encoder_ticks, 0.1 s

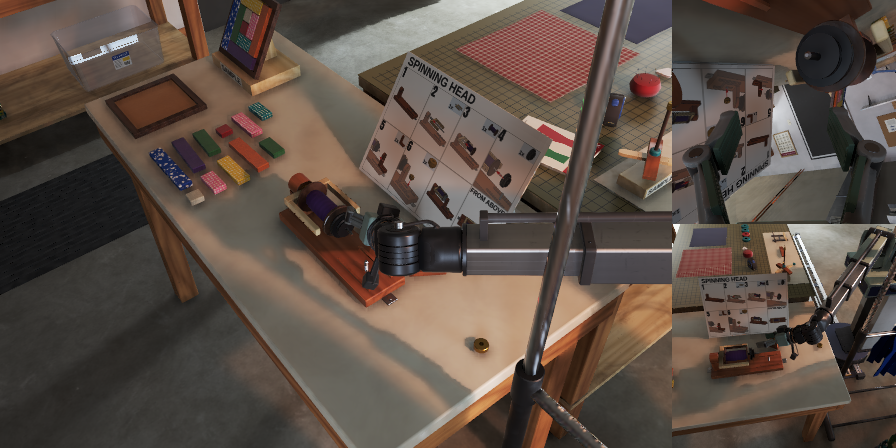R joints -47 86 160 151 -60 -71 -74, 752 490 139, 80 -34 -49, 53 78 34, 73. Torso joints 655. Camera 8 1016 1011, 62 -37 -70, -57 -82 -7
1508,3026,160,151,1362,1241,1211,73,655

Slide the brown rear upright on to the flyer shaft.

1519,3050,166,158,1464,1159,1285,68,655
